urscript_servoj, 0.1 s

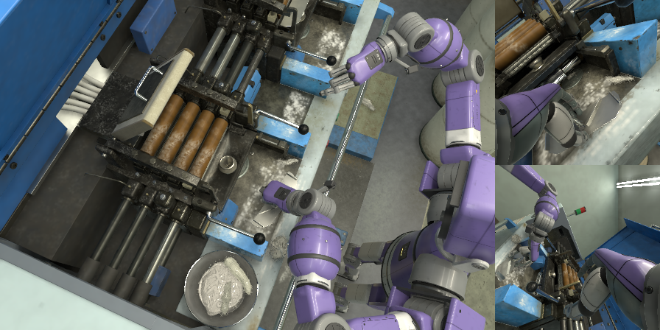R joints 131 73 -80 103 126 -56 -45, 417 -221 272, 66 25 -71, 15 88 45, 40, tips 15 9 124, 15 84 126, 6 43 74, -10 41 66. L joints 131 32 -110 114 79 -64 75, 441 28 16, 0 0 -100, -98 22 0, 32, tips 15 -23 124, 24 -70 125, 6 -70 125, -10 -40 66. Torso joints 540. Base. Camera 385 346 1067, 16 -34 -93, -92 -40 -1
servoj([2.2907, 1.2795, -1.3929, 1.7964, 2.1954, -0.9842, -0.7821]) # right
rq_move(149) # right
set_thumb([0.015, 0.009, 0.124]) # right
set_index([0.015, 0.084, 0.126]) # right
set_middle([0.006, 0.043, 0.074]) # right
set_ring([-0.010, 0.041, 0.066]) # right
servoj([2.2792, 0.5500, -1.9224, 1.9955, 1.3790, -1.1188, 1.3064]) # left
rq_move(170) # left
set_thumb([0.015, -0.023, 0.124]) # left
set_index([0.024, -0.070, 0.125]) # left
set_middle([0.006, -0.070, 0.125]) # left
set_ring([-0.010, -0.040, 0.066]) # left
set_torso([0.540])
set_base([0.000, 0.000, 0.0000])

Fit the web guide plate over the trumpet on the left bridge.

rq_move(150) # right
set_ring([-0.010, 0.041, 0.065]) # right
servoj([2.2785, 0.5495, -1.9231, 1.9947, 1.3800, -1.1191, 1.3058]) # left
rq_move(183) # left
set_thumb([0.015, -0.027, 0.124]) # left
set_index([0.024, -0.066, 0.125]) # left
set_middle([0.006, -0.065, 0.125]) # left
set_ring([-0.010, -0.040, 0.067]) # left
set_base([0.000, 0.000, -0.0001])
